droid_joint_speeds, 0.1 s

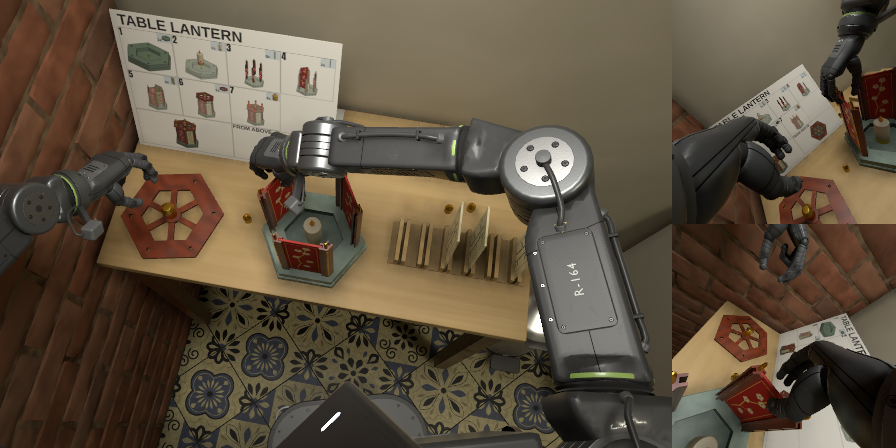R joints 88 9 -114 78 74 -31 26, 552 92 217, 2 -2 -100, 57 82 0, 24, tips 13 21 104, 18 58 105, 3 58 105, -11 58 102, -23 60 91. L joints 86 72 -108 98 113 -24 -17, 532 299 260, 3 -27 -96, -88 45 -15, 30, tips 12 -18 105, 20 -60 105, 6 -61 105, -8 -34 55, -18 -33 50. Torso joints 879. Base. Camera 151 25 1063, 34 -3 -94, -9 -100 0

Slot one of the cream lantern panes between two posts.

[0.22, 0.63, -0.17, 0.68, 0.15, 0.20, -0.30, 0.70, 0.000, 0.000, 0.000, 0.000, 0.000, 0.000, 0.000, 0.000, 0.000, 0.000, 0.000, 0.000, 0.000, 0.000, 0.000, 0.00, 0.00, -0.01, 0.00, -0.01, 0.00, 0.01, 0.64, 0.000, 0.000, 0.000, 0.000, 0.000, 0.000, 0.000, 0.000, 0.000, 0.000, 0.000, 0.000, 0.000, 0.000, 0.000, 0.001, 0.000, 0.000, 0.00]
